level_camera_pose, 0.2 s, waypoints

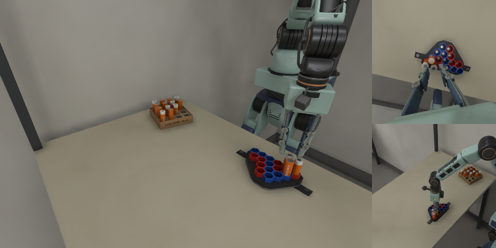R 294 356 489, 0 100 0, -94 0 34, 32. Base. Camera 462, 0 50 87, 100 0 0
R574589372500600500406500534032 B500500500

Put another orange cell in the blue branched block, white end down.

R570584375499600500406500534032
